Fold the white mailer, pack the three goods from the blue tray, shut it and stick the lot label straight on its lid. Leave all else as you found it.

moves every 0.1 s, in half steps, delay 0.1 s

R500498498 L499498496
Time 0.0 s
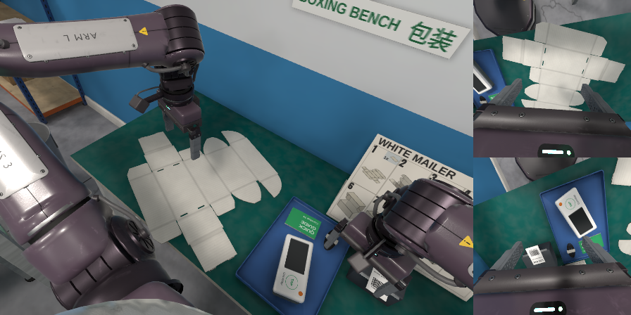C547 R575626298500600500437500578110e577527223 L480610365500600500437500578110e423537317

R500494498 L499494496
R499484496e499486504 L500482498e503484504
R499468496e501468504 L500466498e503466504
R500454498e499458504 L499454496e504456503
R499446496e496456501 L499446496e506454501
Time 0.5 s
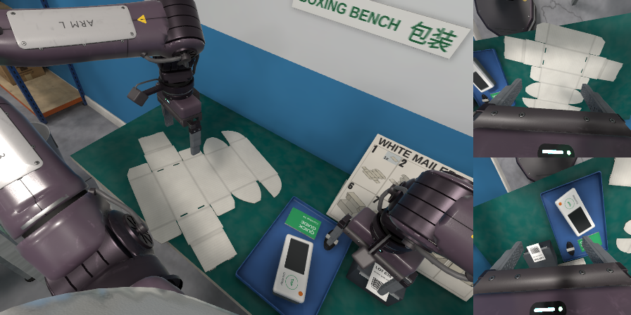C547 R575621298500600500437500578110e577524223 L480605365500600499437500578110e423534317

R499450496e498458502 L501450496e506456501
R500456498e499462504 L501456496e504458503
R500462498e499462506 L500460498e503460504
R500460498e499460504 L498458498e503460504
R499458496e499460504 L499458496e501460504
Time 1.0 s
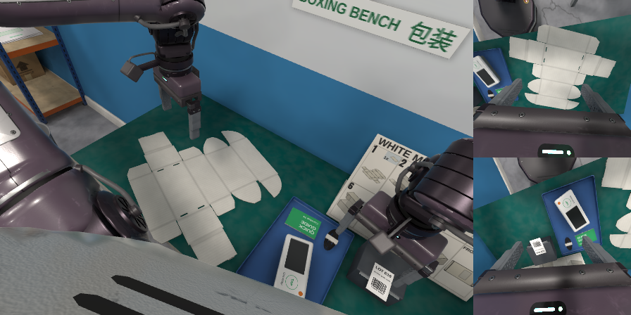C547 R575610298500600500437500578110e576512223 L480594365500600500437500578110e423522316

R499460496e501462504 L499460496e501460504
R499470496e503466508 L501468496e501462506
R501484496e503480508 L501484496e501478506
hold
hold
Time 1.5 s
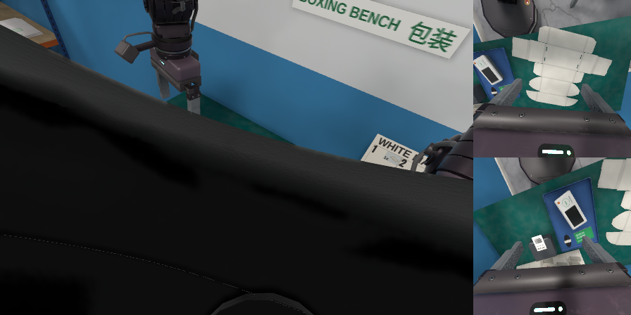C547 R575601297500600500437500578110e577502224 L480585365500600499437500578110e423512317

hold
hold
hold
hold
L498500498498502498500
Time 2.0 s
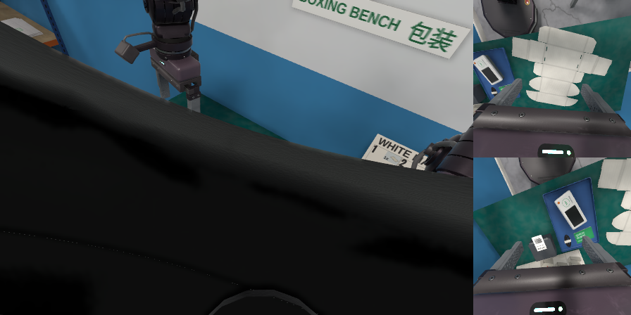C547 R575601298500600500437500578110e577502223 L480585365500600499437500578110e423512317

L498502500497506496500
L498504500495508493500
R498498498 L498508500493512491500
L498512502492516487500
L498514502490518485500
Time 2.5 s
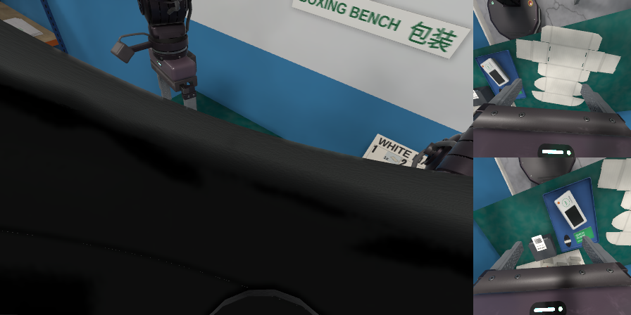C547 R575601298500600500437500578110e577502223 L480587366506600494444508582110e421514317

L498518502490522483500e488526515
L497520504489524478500e485532518
L499524504489528474500e485536518
L501526504492530471500e486538516
L501530504492532469500e487540518
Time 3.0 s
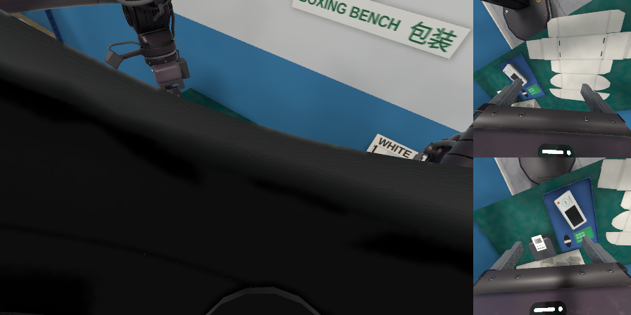C547 R575601298500600500437500578110e577502224 L479593368524595481468526591110e417522320

L501532506495536465500e489542521
L503538506499538462500e491548523
L505540505501538460500e493550523
L508542503504538458500e497548524
L510546503508538457500e500550526
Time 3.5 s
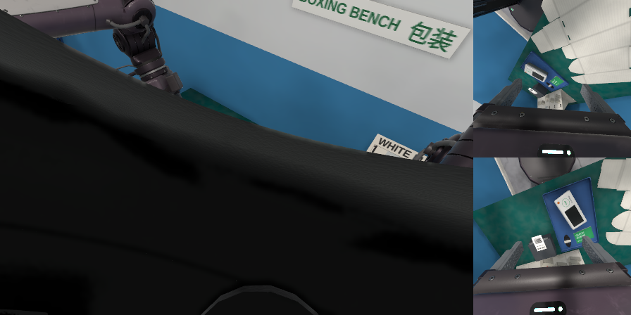C547 R575601298500600500437500578110e577502223 L480603370544583467508533594110e414534325

L512548502512538453500e506552527
L514550502514538454500e508554529
L516550500518536454500e510550528
L518550498523534453500e515548526
L518550498525534453500e520548531
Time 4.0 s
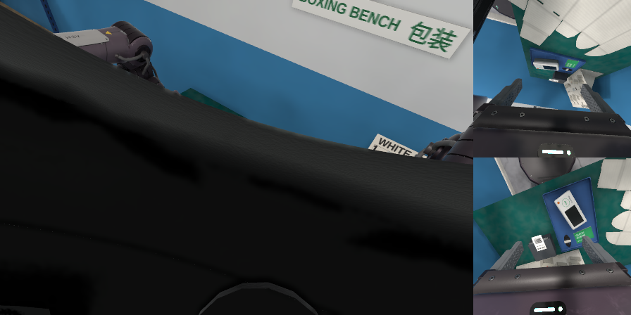C547 R575601298500600500437500578110e577502223 L484618371564562455554505584110e415547331

L518550498528534455500e528544532
L517550496530532458500e530540528
L519544496532530458500e530536528
L517544496534528458500e531536526
L516540498536526460500
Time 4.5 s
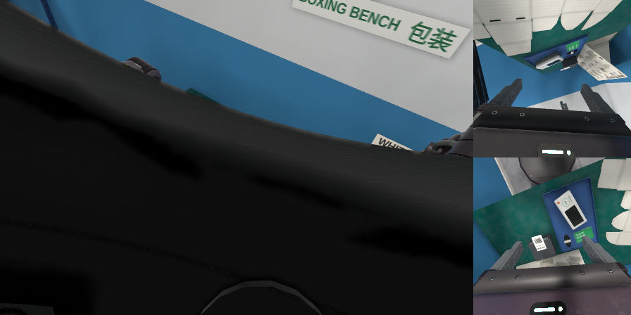C547 R575601298500600500437500578110e577502223 L489632372572546448569458558110e421558339

L514536498535526464500
L514532498535526466500e541524526
L514528502535524468500e537516523
L512520504534522470500
L508520503534522472500
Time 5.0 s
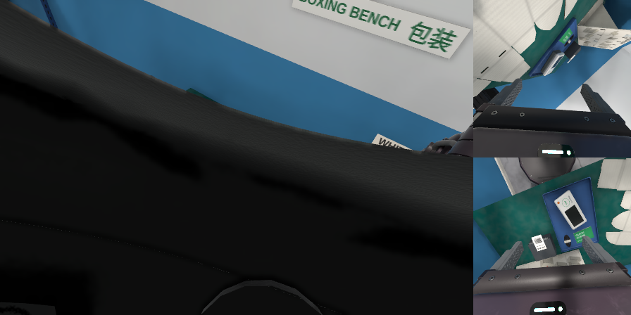C547 R575601298500600500437500578110e577502223 L493641373573540445559422522110e430565345

L507516505532520474500
L507512505529518478500
L505508505527518481500e532504514
L503504504522516483500e536506515
L503504504520512487500
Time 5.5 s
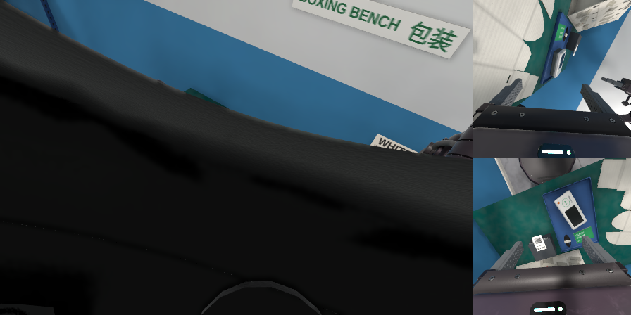C547 R575601298500600500437500578110e577502223 L495645375571540442541410488110e437566349

L503502504516510488500
L502500502513508492500
L500500500509506495500e517502506
L500498498504504497500
hold
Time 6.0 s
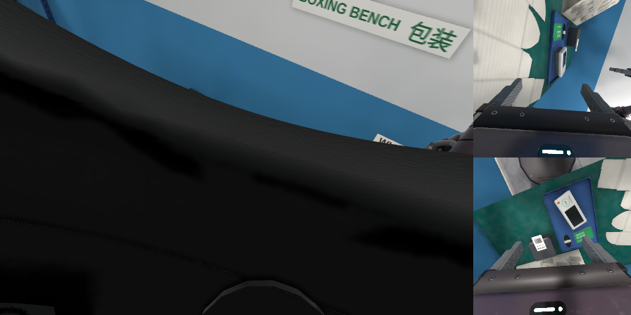C547 R575601298500600500437500578110e577502223 L495646377570541441532409474110e440566350

hold
hold
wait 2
L499496494
hold
L499496494
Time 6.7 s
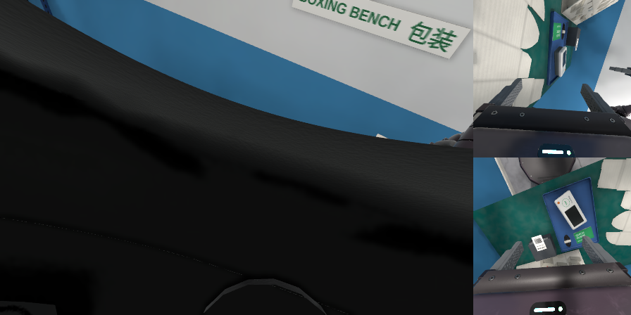C547 R575601298500600500437500578110e577502223 L496646376570541441531409474110e441566350

hold
hold
hold
B499503500
B498508501
B496516501
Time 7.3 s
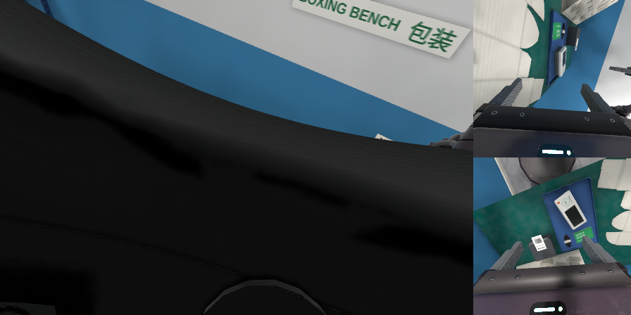C547 R575601298500600500437500578110e577502224 L495646376570541441531409474110e440566350

B494524502
B492531503
B491537504
B490543504
B489547504
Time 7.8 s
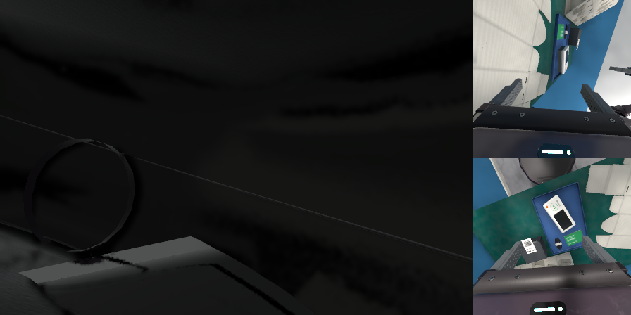C547 R562601307500600500436500577110e565502233 L482646385570541442532409474110e427566359

B488550504
B487552504
B487553505
B487553505
B487552504
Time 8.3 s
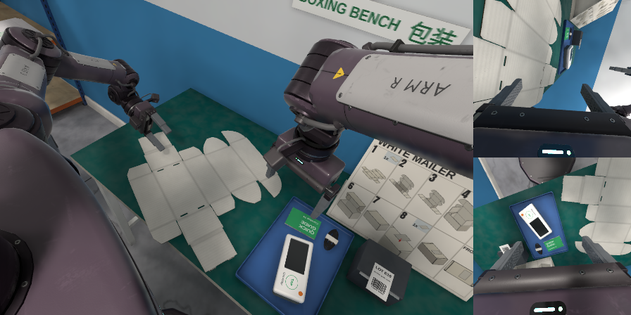C547 R538601326500600500435500576110e542502252 L457646402571541443532409475110e402566375

B488550504
B489546504
B490541504
B491536503
B493531503
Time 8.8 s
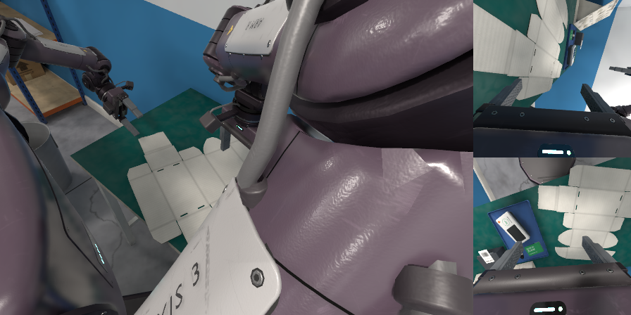C547 R515601343500600500434500575110e520502269 L432646419572540444532409475110e378566390

B494524502
B496516501
B498508501
hold
hold
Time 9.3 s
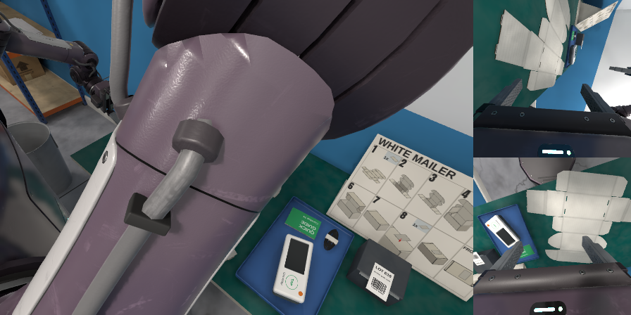C547 R504601351500600500433500575110e511502276 L421646425573540444532409476110e367566396

hold
hold
hold
hold
hold
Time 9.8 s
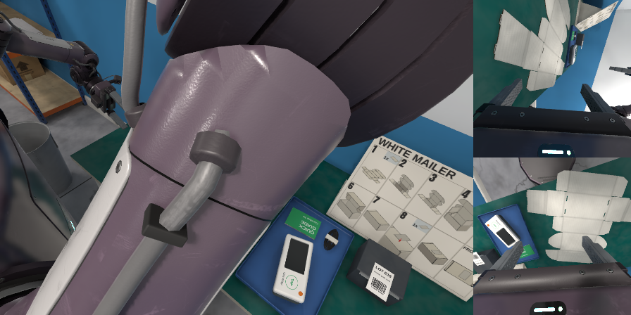C547 R505601351500600500433500575110e510502276 L421646425573541444532409476110e368566396

hold
hold
hold
R498500498500504500500
R498502498500508500500
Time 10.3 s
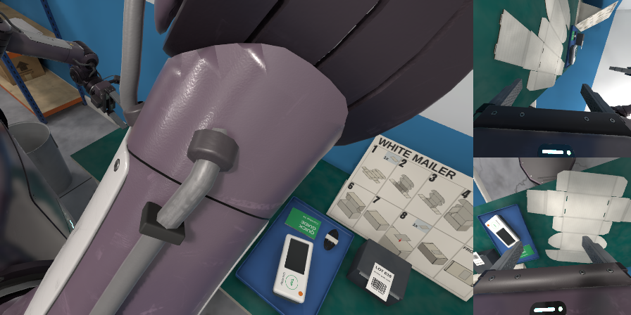C547 R505601350500600500433500575110e510502276 L421646425573541444533409476110e367566396

R499504496502512500500
R499506494502518502500
R499508492500522502500
R499508492500526502500
R499510494502530502500e510508503
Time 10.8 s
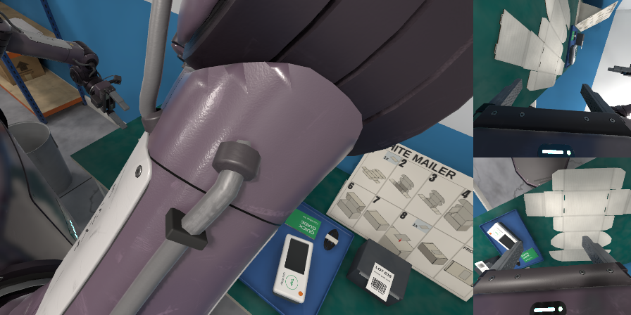C547 R504602350499600500443499582110e513503276 L421646425573541444532409476110e367566396

R499512494502534502500
R497514492501536504500
R497514492501540504500
R499516490499544504500e516516502
R499518490499548504500e516516502
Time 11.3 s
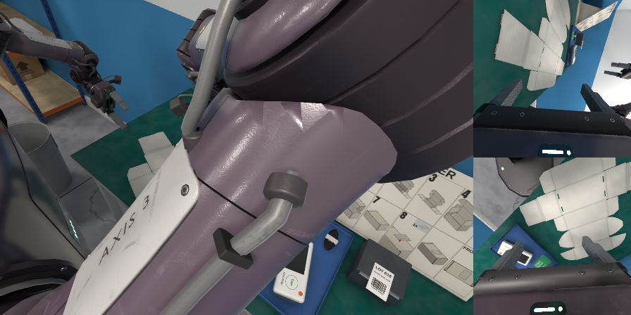C547 R504606349496600502475497597110e518507276 L421646425573541444532409476110e367566396

R497518490499552504500e520518501
R497518490499556504500e522520499
R498520488499558506500e524522499
R498520488499560506500
R498520486497564506500
